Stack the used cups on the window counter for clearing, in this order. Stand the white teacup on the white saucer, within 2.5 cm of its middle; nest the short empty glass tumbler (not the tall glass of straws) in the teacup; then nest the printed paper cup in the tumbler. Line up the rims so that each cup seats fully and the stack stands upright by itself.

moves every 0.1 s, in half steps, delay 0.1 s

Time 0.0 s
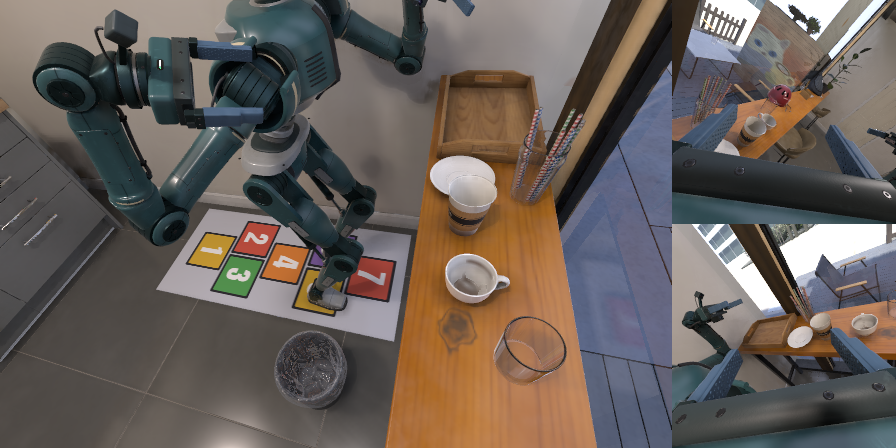C550 R465554364591530528519529406110e398611355 L544561432518514403411460478110e542622515

hold
R504504498 L497496501
R512512494499502502500 L491490503
R529526486499506504500 L478478507
R545542478498508506500 L464466509
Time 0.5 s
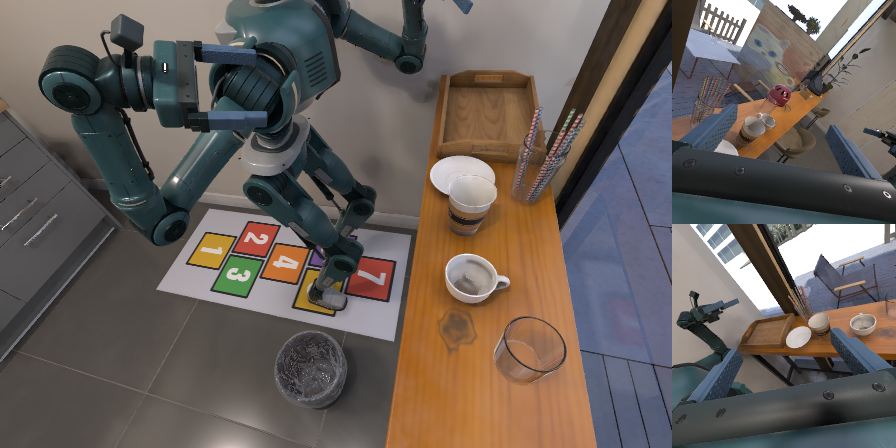C550 R467556363591531527518529406110e398611356 L542559432518514403411460478110e542621515

R558556470496512509500 L453452511
R568566465496518512500e493510514 L444442514
R572572463495522514500e493504510 L445444516
R576574460494524515500e489492505 L452450513
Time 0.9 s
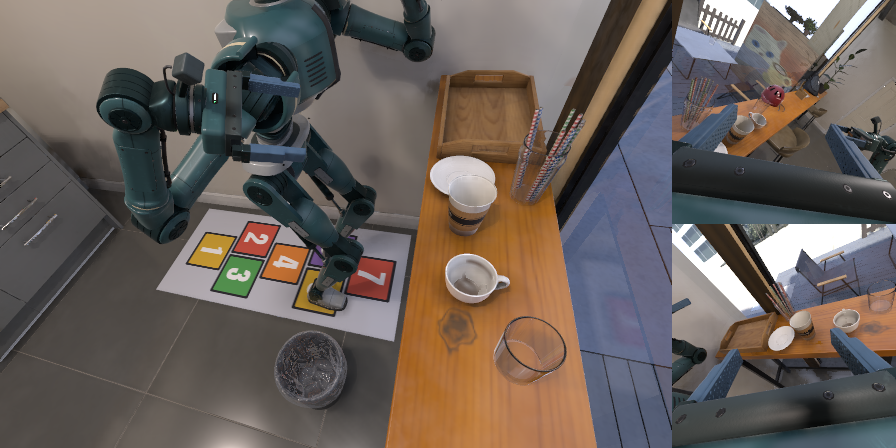C550 R481569356591539517506527404110e396613359 L531548435518514403411460477110e547610510

R575576459493526517500e490478498 L463462508
R573574461492526519500e493466485 L477476506
R572574463494526520500e501456474 L488488504
R574574464494528520500e515448461
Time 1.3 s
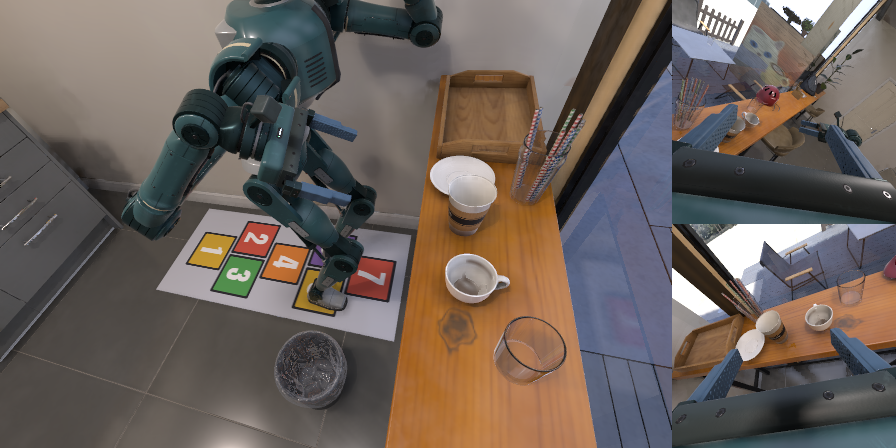C550 R497586348586551498485521404110e394609358 L525541437519514403411460477110e551598506

R575574462492528519500e529442452
R573574465493528517500e543442445
R573574465495528518500e562442439
R573574465495526518500
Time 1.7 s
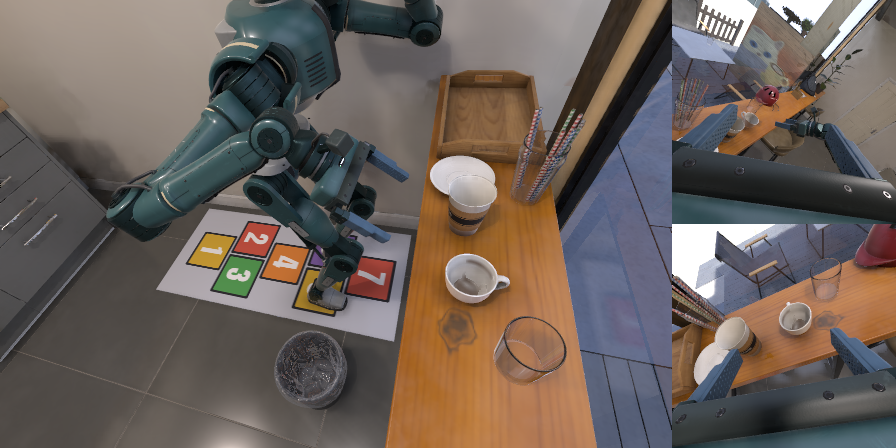C550 R513603340575563478462513408110e400597348 L524541437518514403411460477110e551597506

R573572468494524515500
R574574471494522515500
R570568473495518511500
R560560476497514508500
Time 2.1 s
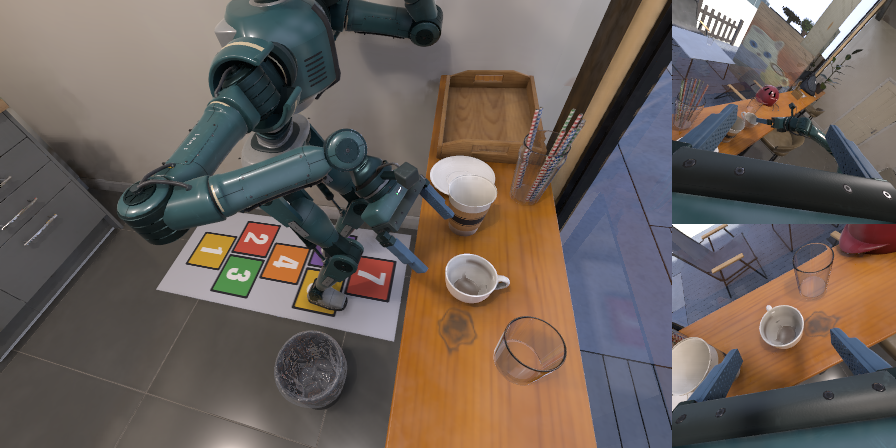C550 R529619333562570464447503415110e420584335 L524541437518514403411460477110e551597506

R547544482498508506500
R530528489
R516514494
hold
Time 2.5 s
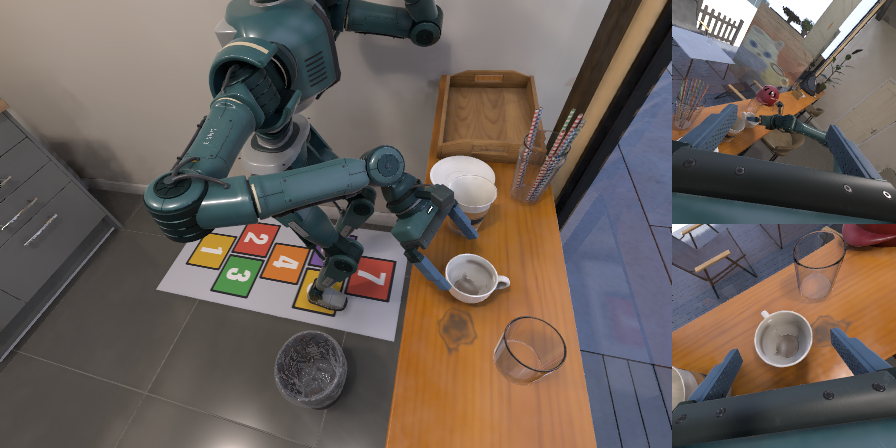C550 R538628330557571460443500418110e434579332 L524541437518514403411460477110e551597506

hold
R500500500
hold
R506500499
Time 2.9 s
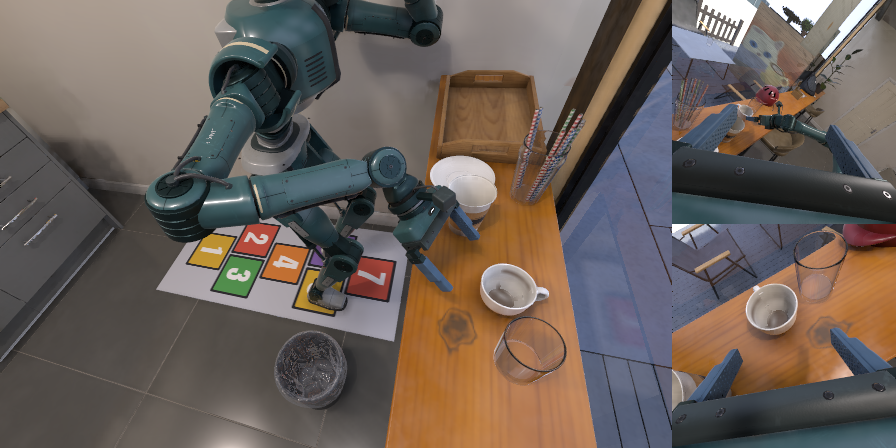C550 R538628330557571460443500418110e435579332 L524541437518514403411460477110e551597506

R513502495
R528502488
R545504480
R553514476
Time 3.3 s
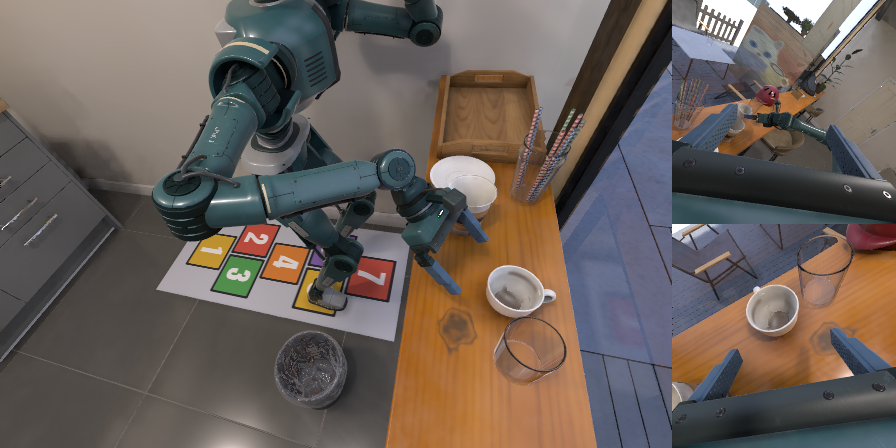C550 R542628328557571460443500418110e438579331 L524541437518514403411460477110e551597506

R552530475
R542542478
R531546480e542500502
R520540485e532496503
